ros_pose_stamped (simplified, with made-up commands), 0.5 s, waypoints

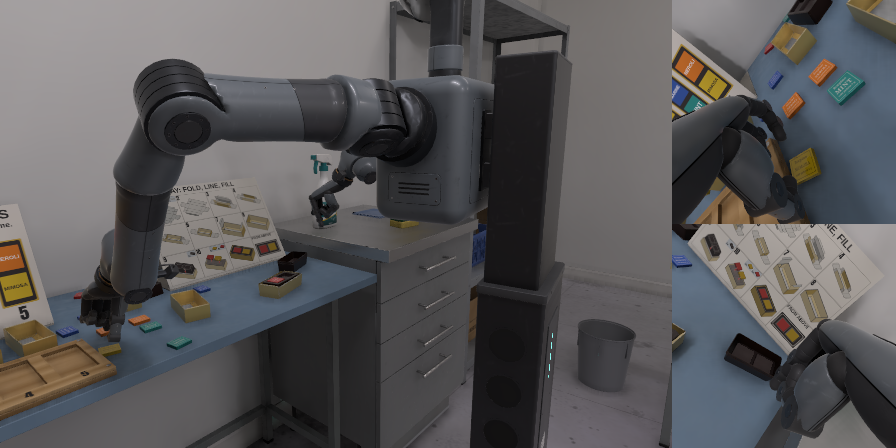R 510 -240 950, 0 0 -100, 99 11 0, 0, tips 23 44 80, 23 47 124, 6 44 75, -13 40 67. L 570 420 835, 7 18 -98, -97 22 -3, 26, tips 17 -17 108, 27 -75 109, 6 -44 75, -13 -40 67. Base. Camera -266 852 1229, 54 -81 -21, -83 -55 -2
right_pose: {position: {x: 0.5096, y: -0.2395, z: 0.9500}, orientation: {x: -0.666, y: -0.746, z: 0.000, w: 0.000}}
right_gripper: {position: 0.0000}
right_thumb: {thumb_x: 0.0233, thumb_y: 0.0438, thumb_z: 0.0805}
right_index: {index_x: 0.0235, index_y: 0.0469, index_z: 0.1237}
right_middle: {middle_x: 0.0056, middle_y: 0.0439, middle_z: 0.0753}
right_ring: {ring_x: -0.0131, ring_y: 0.0404, ring_z: 0.0668}
left_pose: {position: {x: 0.5702, y: 0.4205, z: 0.8354}, orientation: {x: -0.622, y: 0.777, z: 0.048, w: 0.086}}
left_gripper: {position: 0.0262}
left_thumb: {thumb_x: 0.0170, thumb_y: -0.0171, thumb_z: 0.1079}
left_index: {index_x: 0.0266, index_y: -0.0755, index_z: 0.1092}
left_middle: {middle_x: 0.0056, middle_y: -0.0441, middle_z: 0.0746}
left_ring: {ring_x: -0.0131, ring_y: -0.0403, ring_z: 0.0666}
base: {forward: 0.0000, left: 0.0000, turn_left: 0.000}

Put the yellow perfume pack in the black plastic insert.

right_pose: {position: {x: 0.5098, y: -0.2394, z: 0.9500}, orientation: {x: -0.666, y: -0.746, z: 0.000, w: 0.000}}
right_thumb: {thumb_x: 0.0233, thumb_y: 0.0440, thumb_z: 0.0802}
right_index: {index_x: 0.0235, index_y: 0.0463, index_z: 0.1238}
right_middle: {middle_x: 0.0056, middle_y: 0.0439, middle_z: 0.0752}
right_ring: {ring_x: -0.0130, ring_y: 0.0404, ring_z: 0.0667}
left_pose: {position: {x: 0.5700, y: 0.4225, z: 0.7988}, orientation: {x: -0.623, y: 0.777, z: 0.044, w: 0.082}}
left_gripper: {position: 0.0267}
left_thumb: {thumb_x: 0.0171, thumb_y: -0.0171, thumb_z: 0.1079}
left_index: {index_x: 0.0267, index_y: -0.0759, index_z: 0.1092}
left_middle: {middle_x: 0.0056, middle_y: -0.0441, middle_z: 0.0741}
left_ring: {ring_x: -0.0132, ring_y: -0.0403, ring_z: 0.0661}
